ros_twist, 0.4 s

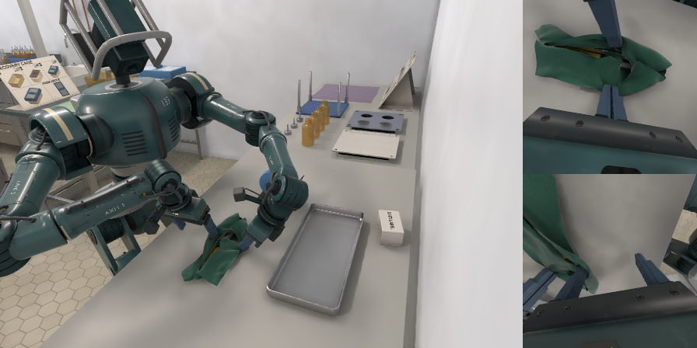R 354 -73 918, -10 37 -92, -96 -26 0, 87. L 477 -28 900, -54 -15 -83, -27 96 0, 2. Base. Camera 933 -485 1440, -57 67 -48, 77 63 -5

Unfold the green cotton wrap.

right_twist: {linear: {x: 0.017, y: 0.003, z: -0.002}, angular: {x: 0.00, y: 0.00, z: 0.00}}
right_gripper: {position: 0.077}
left_twist: {linear: {x: 0.000, y: 0.000, z: 0.000}, angular: {x: 0.00, y: 0.00, z: 0.00}}
left_gripper: {position: 0.003}
cmd_vel: {linear: {x: 0.000, y: 0.000}, angular: {z: 0.000}}
